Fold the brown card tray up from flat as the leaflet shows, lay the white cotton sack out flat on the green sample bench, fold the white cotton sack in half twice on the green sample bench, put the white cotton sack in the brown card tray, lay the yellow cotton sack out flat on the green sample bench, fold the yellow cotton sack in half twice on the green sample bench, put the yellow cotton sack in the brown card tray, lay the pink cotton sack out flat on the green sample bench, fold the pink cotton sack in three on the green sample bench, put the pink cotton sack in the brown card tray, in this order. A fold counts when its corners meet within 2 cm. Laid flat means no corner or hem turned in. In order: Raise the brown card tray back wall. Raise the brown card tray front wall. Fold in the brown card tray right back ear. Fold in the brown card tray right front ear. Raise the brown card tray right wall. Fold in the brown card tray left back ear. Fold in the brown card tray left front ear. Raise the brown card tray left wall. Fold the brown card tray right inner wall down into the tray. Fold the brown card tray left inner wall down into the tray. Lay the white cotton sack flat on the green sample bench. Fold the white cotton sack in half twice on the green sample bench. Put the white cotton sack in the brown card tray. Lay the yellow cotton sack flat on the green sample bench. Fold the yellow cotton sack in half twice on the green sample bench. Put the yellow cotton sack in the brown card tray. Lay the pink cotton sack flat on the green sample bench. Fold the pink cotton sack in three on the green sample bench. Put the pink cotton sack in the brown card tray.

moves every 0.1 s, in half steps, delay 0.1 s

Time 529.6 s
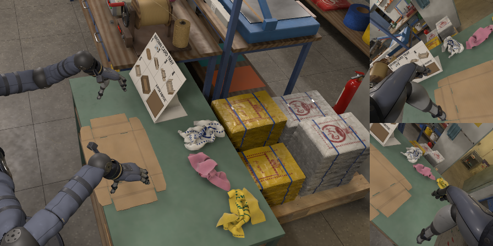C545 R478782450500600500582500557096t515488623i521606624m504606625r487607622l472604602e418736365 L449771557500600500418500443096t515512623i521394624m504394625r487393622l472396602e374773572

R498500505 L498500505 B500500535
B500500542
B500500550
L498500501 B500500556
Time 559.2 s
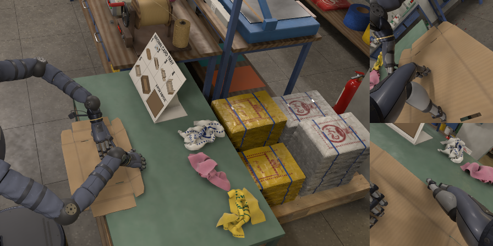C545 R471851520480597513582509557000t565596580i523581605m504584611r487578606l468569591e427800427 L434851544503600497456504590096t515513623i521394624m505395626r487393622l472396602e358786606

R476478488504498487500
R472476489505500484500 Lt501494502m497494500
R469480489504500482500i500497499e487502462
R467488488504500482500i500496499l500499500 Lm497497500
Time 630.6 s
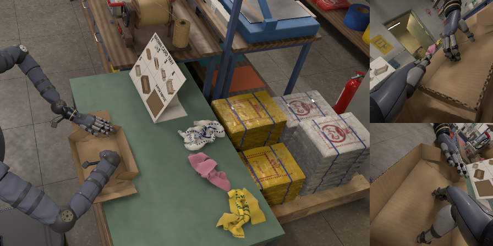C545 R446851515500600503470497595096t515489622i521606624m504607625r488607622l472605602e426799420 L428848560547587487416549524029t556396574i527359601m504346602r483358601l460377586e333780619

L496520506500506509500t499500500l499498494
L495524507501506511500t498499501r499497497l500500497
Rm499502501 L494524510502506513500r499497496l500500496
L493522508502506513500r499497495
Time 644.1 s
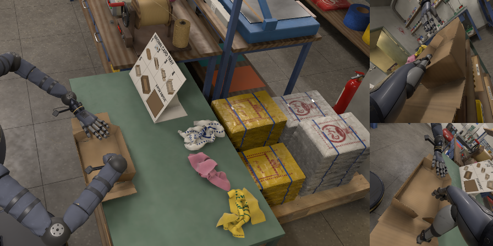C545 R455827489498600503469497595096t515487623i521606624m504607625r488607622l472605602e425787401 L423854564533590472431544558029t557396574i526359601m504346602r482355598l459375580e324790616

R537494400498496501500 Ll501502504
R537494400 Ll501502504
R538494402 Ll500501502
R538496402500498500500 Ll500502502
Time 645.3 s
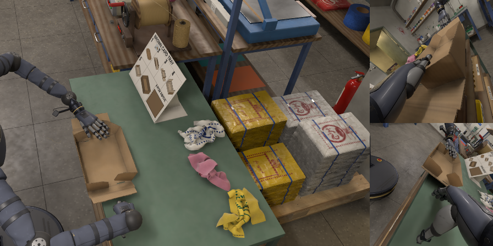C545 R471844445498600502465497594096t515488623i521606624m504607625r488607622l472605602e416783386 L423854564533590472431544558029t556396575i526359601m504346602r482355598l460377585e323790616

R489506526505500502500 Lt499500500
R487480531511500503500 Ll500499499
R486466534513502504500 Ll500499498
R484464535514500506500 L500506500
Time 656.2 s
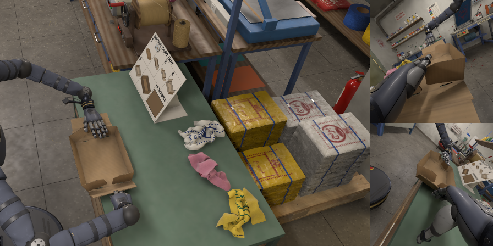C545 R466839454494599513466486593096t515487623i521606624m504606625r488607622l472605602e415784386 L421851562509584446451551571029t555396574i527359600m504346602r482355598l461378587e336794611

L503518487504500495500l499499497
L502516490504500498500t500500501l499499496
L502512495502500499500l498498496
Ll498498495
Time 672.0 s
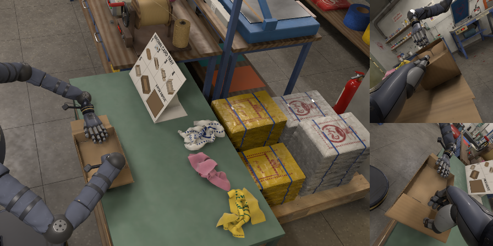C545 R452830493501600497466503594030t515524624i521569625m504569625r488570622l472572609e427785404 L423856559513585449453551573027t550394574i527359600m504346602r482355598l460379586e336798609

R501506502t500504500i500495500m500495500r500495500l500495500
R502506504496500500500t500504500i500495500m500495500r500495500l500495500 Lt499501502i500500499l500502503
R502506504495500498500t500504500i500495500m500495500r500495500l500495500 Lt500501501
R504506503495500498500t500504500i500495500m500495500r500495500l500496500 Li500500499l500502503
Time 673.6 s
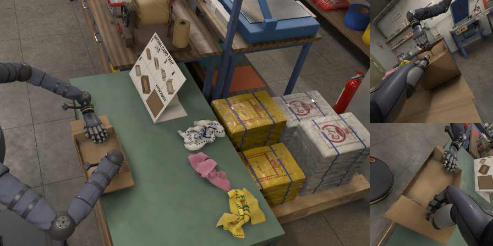C545 R452835492505599486466515593002t515536623i521553625m505554625r487555622l473552609e428786407 L422856559513585449453551573026t550394574i526360601m504346602r482355598l460378585e336798609

R500516504t505539478
R498514505 Lt503502502
R499510507 Lt502501502l499503503
Lt503501501
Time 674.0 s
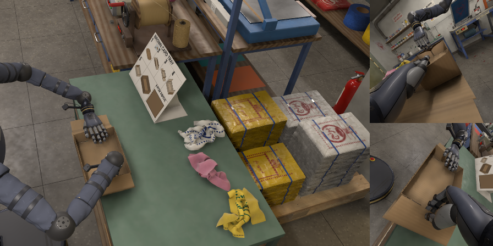C545 R452837492505599485466515593003t516536623i522553625m505554625r487555621l473552609e428786407 L423856559514585449454551573027t550395574i526360601m504346602r482355598l461377586e336798609

Lt501500501
Lt500500501l499502502
hold
Lt499501501
Ll499502503
Lt500501501
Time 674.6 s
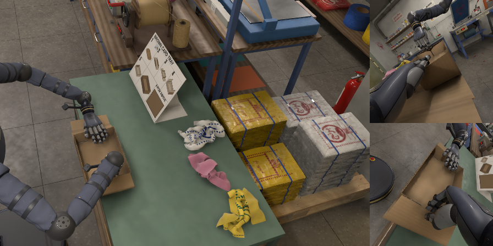C545 R452837492505599485466516593003t516536623i522553625m505554625r487555621l473552609e428786407 L423856559513585449453551573027t552395574i526360601m504346602r482355598l460378586e336798609

Lt499500501l499502503
R499496507506500504500t502522491i498489495m500494497r501496499 Ll499502502
R500482504510500506500t500499500i500499500m500499500r500499500 Lt498499500
R503468501517500507500t500498500i500502500m500502500r500501500l500502500 Ll500504505
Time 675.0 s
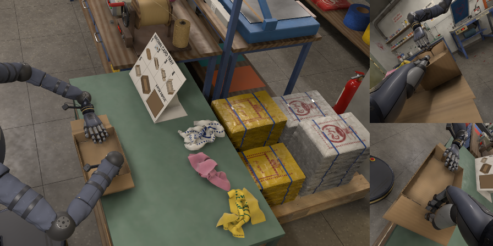C545 R452837492505599486466515593003t516536623i522553625m505554625r487555622l473552609e428786407 L423856559514585450454551573027t550395575i526360601m504346602r482355598l460375583e336798609

R506454495522500509500t500497500i501503500m500503500r500503499l500503500 Lt499500500
R510452484529500512500t500497500i500504500m500504500r500504500l500505500 Lt500501500l499504505
R513466473537500515500t500494500i500509500m500509500r500509500l500512500 Ll499504504
R518480464540500518500t500486501i500516501m500515500r500516500l500516501 Lt502501501
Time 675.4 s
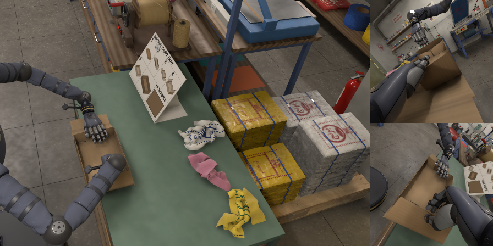C545 R453827491499600502465498594009t515532623i522556625m505557625r487558621l473555609e426785401 L423856559515585450454551573027t549394574i526360601m504346602r482355598l460376584e336798609

R520488460542502517500t500480501i500523501m500522500r500520500l499525501e467508458 Lt502500501
R519492468539502514500t500480500i499523500r500522500l498522501 Lt502501501l499505504
R515496477531500511500t500487500m499515500l500517499 Ll499503503
R509498487518500509500 Ll499504503
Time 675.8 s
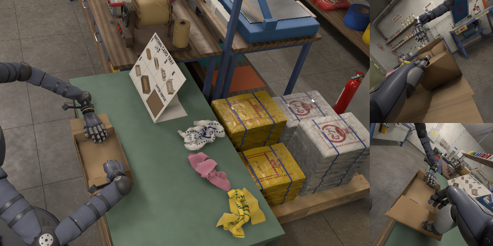C545 R456823484488594532468466588051t515513625i522580626m505579626r487580622l472581611e419787392 L423855559515585450455551573027t552395575i526360601m504346602r482355598l460377585e336798609

R505500497506500504500 Lt498499500l499503502
R504502503 Ll499503502
Ll499503501
Lt500500499l499502500
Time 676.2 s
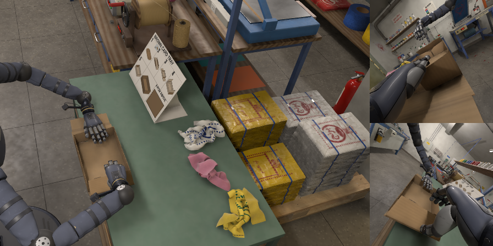C545 R456823482485591540469457585065t515507624i521587625m504587625r487587622l472589609e417789391 L423855559515585450455551573027t551395575i526360601m504346602r482355598l460377585e336798609

R503504501504500503500t500492500i500507500m500508500r500508500l500507497 Lt502501500l499501499
R503510501509500504500t500484500i500516500m500516500r501512500l500512495 Ll500500499
R502518499517500507500t500483499m500518500r501515500l500512494 Ll499498497
R504524498525500510500t500489498i500508499l499509495 Lt503502502l500501502
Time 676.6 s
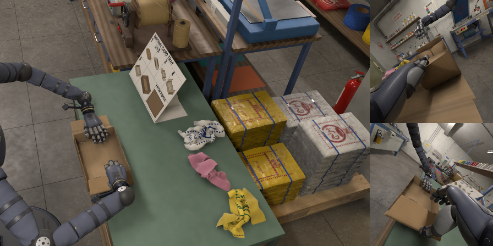C545 R457824482483589542470454584082t515499625i521595626m504595626r487594622l472595607e417790392 L423856559513585449453550573026t550394573i526360601m504346602r482355598l460377583e336798609

R504528500529502512500i500504499r500507500
R502534504528500511500l499504498 Lt502502503l500503504
R499542507522500509500r500502500 Lt502502503
R497550513514500506500 Lt501502503l499503503
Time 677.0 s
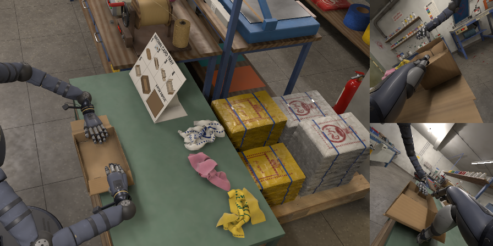C545 R456829483477577560474436572096t515488623i521604625m504606626r488606622l472602604e413798395 L423856559512585449453550573026t551394573i526359601m504346602r482355598l461377584e337798609

R493546522509500504500 Ll498500500
R489532531505500502500e498516519 Lt501502502
R487512536
R489492539 Lt501502502
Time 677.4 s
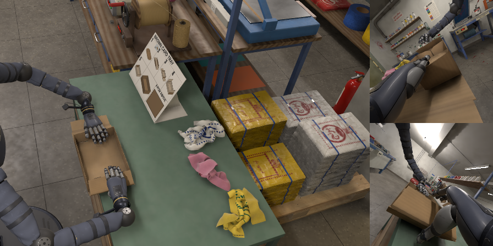C545 R454838487475571566476429567096t515488623i521605625m504606626r488607622l472604602e412804400 L423856559512585449453550573027t551395575i526359601m504346602r482355598l460377583e337798609

R487482540 Lt501501502
R486476539 Lt500501502l499501502
R488478533
R491486527 Lt502502501l499502503
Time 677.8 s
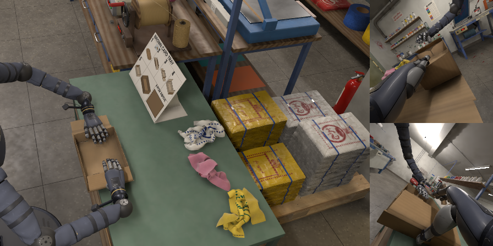C545 R451834495475571566476429567096t515487623i521605625m504606626r488607622l472604602e412804402 L423856559512585449453550573027t551395575i526359601m504346602r482355598l460376583e337798609

R496492518t500502501 Lt502501501l499504505
Rt500503501 Lt502501501
Lt501501501l499505506
Rt500505502 Lt501501501
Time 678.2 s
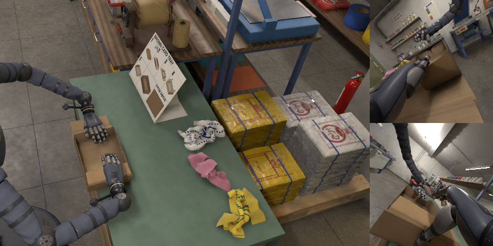C545 R450832498475571566476430567096t515485622i521605625m504606626r488607622l472604602e413804402 L423856559513585449453550573027t551395575i526359601m504346602r482355598l460376584e337798609

Rt500505502 Lt503502501
Rt500506502 Ll499504505
Lt503501500
Lt502501500l499504504
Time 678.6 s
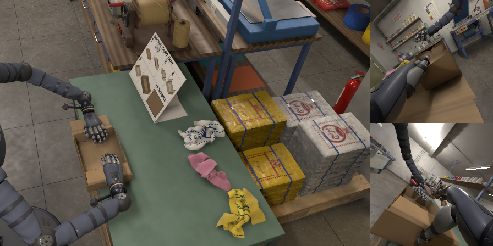C545 R450832498475571566476430567096t515487623i521605625m504606626r488607622l472604602e412804402 L423856559514585449454551573028t551395575i526359600m504346602r482355598l460377585e336798609

Rt500503501i500497501m500497500r500498500l500498501 Lt501500500l500506507
R503506501t500501501i500489501m500489500r500489500l501492504 L495524503499500507500t499500500l500508508
R504510498t500501500i500488501m500488500r500488500 L495526503499500507500l499504504
R505512493t500501500i500490499m500489499r500489500l500494503 L496524502500500504500
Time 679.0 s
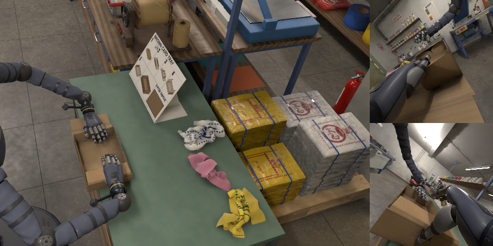C545 R450832498475571566476430567096t515488623i521603625m504605626r488605622l472603603e412804402 L423855559515585450454551573028t552396575i526359600m504346602r482355598l460377586e336798609

R506516490498500501500t500501500i500491499m500489499r500489500l500494503 L496524502501500502500t501500500l499503502
R507518487i500490500m500488500r500489500l500493503 L497522504503498501500t501500500l499502502
R508518489497500499500i500495500m500489500r500489500l500491502 L497522504503498501500l499501501e503500501
R506512495495500498500i500495500m500495500r500495500l500490501 Lt501501502
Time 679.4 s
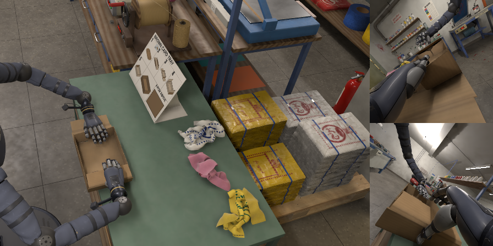C545 R451835496475571565476430567084t515487623i521585625m504587625r488587622l473592608e412805402 L423856559516586451455550574026t550394573i526359600m504346602r482355598l460380588e336798609

R503508501491500496500t500507502i500499500m501500500r500496500 L498520501500500500500l499500500
R500506504486500494500t500521504i500491500m500497500l500497500 Lt501502503l499500500
R499504507481500494500t501538503i500484498m500492499r500495500l500496500e513478491 Ll500499500
R499506512475500490500t503550496i499477495m500487497l500496500 Lt500502503
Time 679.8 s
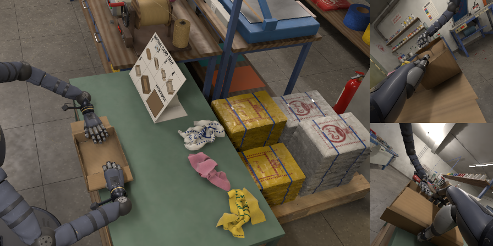C545 R451837495477576561474435572071t515495625i521580626m504581625r488580622l473582609e413804401 L423856559517586451455551574026t550394573i526359600m504346602r482355598l459378586e336797610

R498506514469500489500t503545495r500493499 Lt499501503
R496508518467500488500t503544492i499480495m500491498r500492498l500496500 Ll500501500
R493510522468498490500t504541492i500480495r500492498l500496500 Lt499501502l500501501
R492514520470498490500m500493499r500492499 L498522501t501502502i500500499
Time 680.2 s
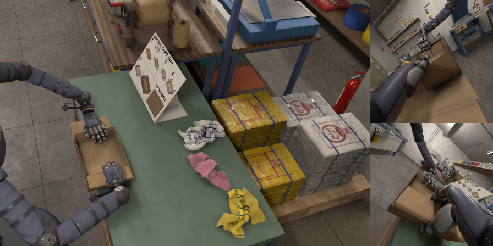C545 R451839495485590541469456584049t514509626i520572624m504573623r488577621l473578609e417797399 L423856559517586451456551574027t550394574i526359600m504346602r482355598l460377585e336797610

R494520519475500490500t504537493r500492499 Lt502503502l501501501
R496524513480500492500t504533494i499485496m500497500 Lt501502502i500500499
R496528509482500496500t503525497i499490498m500501501r500496500 Lt500501502i501496495
R496530506484500499500t502514499i499496499m500505501r500497500l499496501
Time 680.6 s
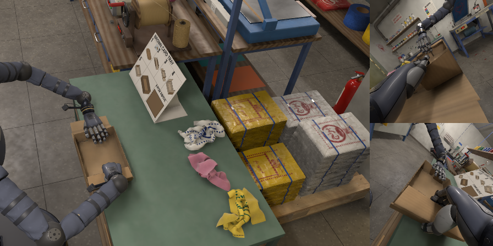C545 R451843496493597523466476591041t515513625i521568624m504568623r488573621l473579608e421794401 L423856559516586451455551574026t550395574i526362603m504346602r482355598l461378586e336797610

R496534505t501506500i500500501m500506501r500498500 Lt499501502l499500500
R501524506t502497501i500503501m500506501r500501500l497497501
Rt501493501i500505501l496498501
Rt501493500i500505500m500503500l496499500 Li500497496l500501501
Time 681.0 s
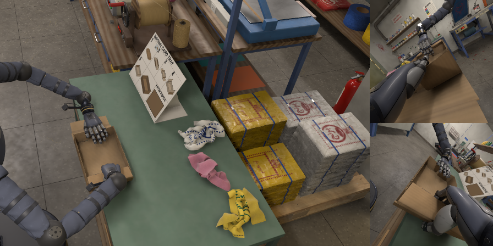C545 R451846496494598518465481592044t515513625i521569625m504574624r488571621l475580609e421794403 L423856559516586451455551573026t548394574i527360601m504346602r482355598l460378585e336797610

Rt500498500l497499500 Ll500501501
Rt501515499i500495499m500497499r500498500l498497500 L500520500
R505506502496502502500t502533496i500486497m500492498r500496499l499495501
Rt503541493i500482496m500490498 Ll499500500
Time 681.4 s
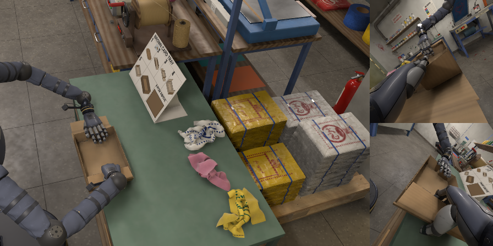C545 R451847496494598517465482592053t515507625i521573624m504576624r488572621l473581608e421794403 L423856559516586451455551574026t547394574i526360601m504346602r482355598l460378586e336797610

Rt502530495i500489497m500495499r500500501l499495501
R501500506t501517498i500498501m500503501r500507502l499497501
R501498511502504504500t499494502i500519505m500521504r500518502l499505500 Ll500501501
R499494516t499474500i500535503m500529504r500530501l498515497
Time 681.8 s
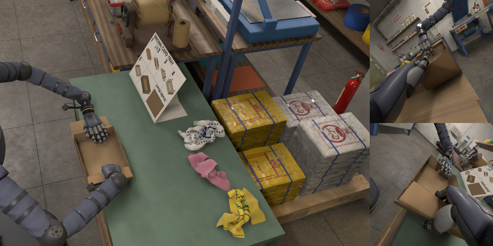C545 R451847496494599516465483592031t516519625i521564623m504567623r488570621l473584608e421794403 L423856559516586451455551574026t547394574i526360601m504346602r482355598l460378585e336797610

R497492520502502504500t499473499i500535499m500530501r500528499l499516495e507496505
R497490517505500504500t500473494i500524495m500520498r500518498l499512495 Ll500499500
R497488513509500504500t500483494i500509497r500508498l500507496 Lt501501503
R501480506520502508500t500488495i500503499m500504499l500503498 Lt500501503
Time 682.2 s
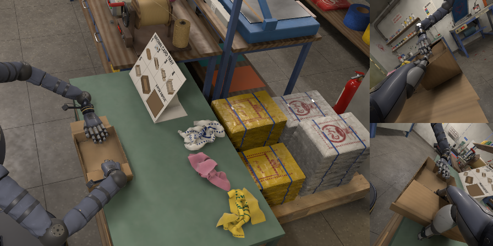C545 R450845499492598519466480592096t515490624i521603625m504602626r488603622l472602604e422794404 L423856559516586451455551574026t548394574i526360601m504346602r482355598l460377585e336797610

R504472498531502511500r500502500 Lt500501502l500502503
R507468492537500515500t500499500 L498522501t500501502l500503504
R508468489542500517500t502503501l499501499 Lt502502502
R508470489545500518500t502506502 Ll500503504
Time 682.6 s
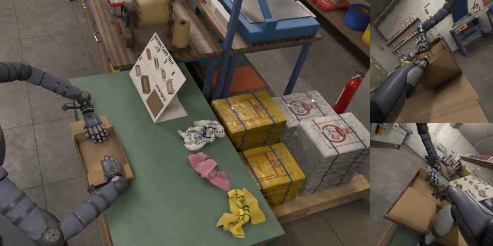C545 R450839499485591538469459586096t515479619i521606624m504606625r488607621l473603603e419797401 L423856559517586451456551574026t549394575i526360601m504346602r482355598l460376584e336797610

R506474490545500518500t501508503 Ll500504504
R505480493537500515500t501508503 Lt499501501
R504486495526500511500t501509503
R503494501515500508500t499509503 Lt499500501l499499499
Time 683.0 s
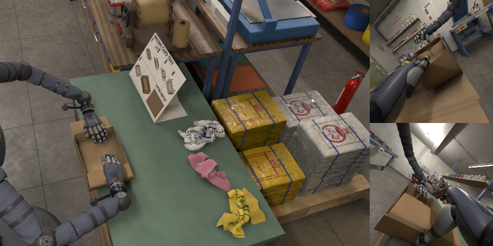C545 R450832498477574563475433570096t517484621i521606624m504606625r488607622l472601604e413804401 L423856560517586451456551574027t551395575i526360601m504346602r482355598l461378587e336797610

R503500501506500504500t498508502 Ll499498498
Rt498507502 Lt500500502l499499498
Rt499506501 Lt499501502l499500499
Rt499505501 Lt501502502
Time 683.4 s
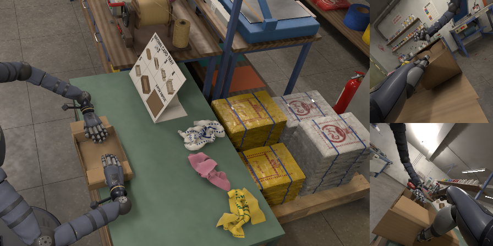C545 R450831497474567570477426563096t516491624i521606624m504606625r488607622l472601604e412806402 L423856560517586451455551574026t550394574i526360601m504346602r482355598l460377585e336797610

Rt499507502i500496501m500495500r500496500l500495502 Lt500502502l500501501
R503504501t499503501i500488501m500487500r500488500l500489505 Lt501502503l501501501
R504508498t499501500i500488501m500487500r500488500l500488504 Lt500501503
R504514495i500488500m500488500r500488500l500487502 Lt499501503
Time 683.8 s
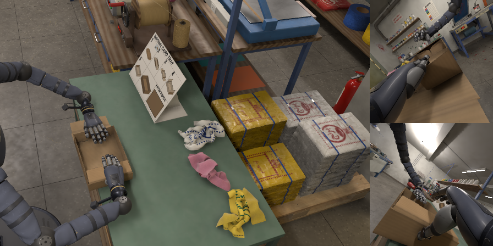C545 R451831497474567570477426563092t515493625i521600625m504600625r488602622l473594607e412805402 L423856560516586451455551573026t550394573i526360601m504346602r482355598l460377585e336797610

R505516493i500488500m500488500r500488500l500490500e502498499 Lt499502503
R505518493i500488500m500488500r500488500 Lt501503503
R507518492t500503500i500494500m500493500l499501499 Lt501503503
R504514494t500510502i500501500m500502500r500498500l499505500 Lt500501503
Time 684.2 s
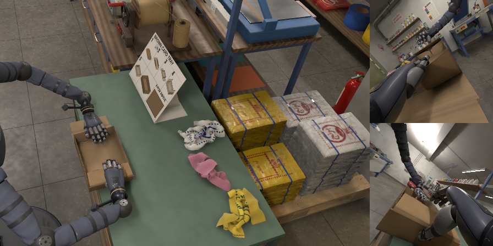C545 R451834495474567570477426563076t515493624i521584625m504584625r488585622l473580609e412805402 L423856559516586451455551573027t550394574i526360601m504346602r482355598l460378585e336797610

R503510496m500505500 Ll500500501
Rt501513501i500498500m501500500r500497500l500499500 Lt499501502
Rm500497500 Lt499502502
Rt501507500 Lt500502502l500500501
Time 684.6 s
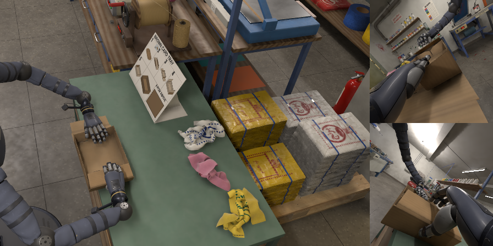C545 R452836494474567570477426563069t514501625i521584625m504585625r488582622l472584609e411806402 L423856559516586451455551574027t551395575i526359601m504346602r482355598l460377585e336797610

Rt501504500i500498500m500497500r500497500l500497500 Lt501501502
Rt500505500i500497500m500497500r500496500l500497500
Rl500497500 Lt499501502l499502502
Rt501505500i500497500m500498500r500497500l500497500 Lt501502502l499503503
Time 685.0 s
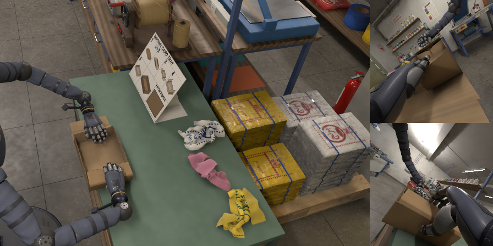C545 R452836494474567570477426563059t515506625i521579626m504581625r488578622l473580609e411806402 L423856560517586451455551574027t551395575i526359601m504346602r482355598l460375583e336797610

Rt501506500i500497500m500497500r500497500l500497500
Ri500497500m500497500l500497500 Ll500501501
Rt500506500i500497500m500497500r500497500l500497500 Lt502502502
Rt500507499i500496499m500496499r500497500l500497500
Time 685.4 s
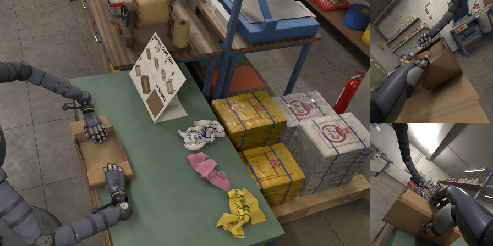C545 R452836494474567570477426563053t515509625i521576626m504577625r488574622l473576609e411806402 L423856560516586451455551574027t551395574i526359601m504346602r482355598l460378585e336797610

Rr500496500l500497500 Ll499500500
Rt501507499i500496499m500496500r500496500l500496500 Lt501501502
Rt501507500i500496500m500496501r500496500l500496500 Lt500501502
Ri500496500r500497500l500496500
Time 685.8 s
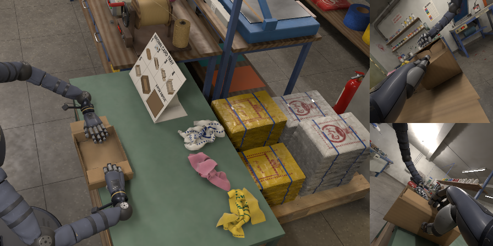C545 R452836494474567570477426563045t515513624i521572625m504573624r488570622l473572609e411806402 L423856560516586451455551574027t551395574i526359601m504346602r482355598l460377585e336797610

Rt500507500i500496500m500496500r500497500l500497500 Lt498500501
Ri500496500m500496499r500496500l500496500 Lt500501501
Ri500498500 Ll500501501
Rt500504499
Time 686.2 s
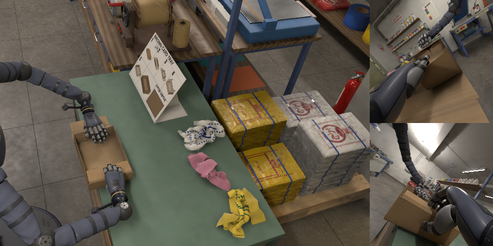C545 R452836494474567570477426563038t515515625i521568625m504569625r488566622l473567609e411806402 L423856560516586451455551574026t550394574i526359600m504346602r482355598l460377585e336797610

Rt500503499r500499500
Lt501501502l500501501
R502502504497500499500t500502500
R503506505492498497500i500501500m500501500 Lt501502503
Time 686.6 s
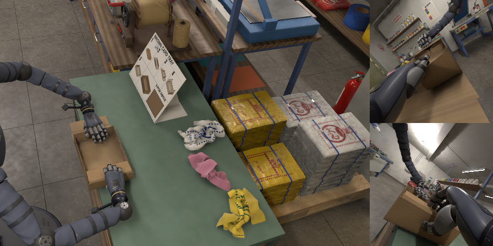C545 R452836494474567569477426563037t515515624i521567625m504567624r488564622l473566609e411806402 L423856560516586451455551574026t550394573i526359600m504346602r482355598l460377585e336797610

R503510510483498493500t501502500 Ll499501501
R505512513475498490500
R504514516467496488500t500502500
R501514515464498487500 Ll500501501
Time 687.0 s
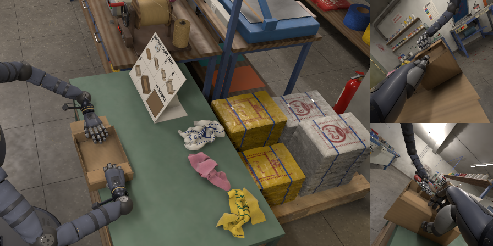C545 R452838495477578558472437573039t515515624i521568625m504568625r488564622l473566609e414804402 L423856559516586451455551574027t550394574i526359600m504346602r482355598l460378585e336797610

R498512514466498486500
R497512513466498486500t500501500e524468499 Ll500501502
R498514510466500486500
R500518509467500488500 Ll500500501
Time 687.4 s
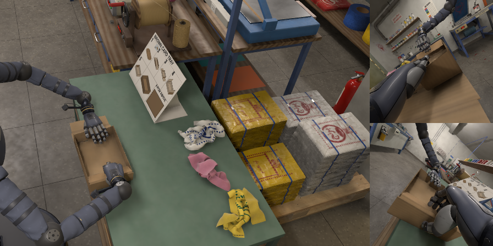C545 R452841497484591538466459584038t515515624i521568625m504568625r488564622l473566609e419797402 L423856559516586451455550574027t550394574i526359600m504346602r482355598l460378586e336797610

R500522509469500489500
R500524504475500490500t500501500i500509501m500509501r500513500l500514500 L498522501501500502500l500502502
R503522501483500493500t500504500i500506501m500506501r500510500l500510500 Li500501500l500503504
R504518500492500497500t500501500i500507500m500507500r500508499l500511500 Ll500503503
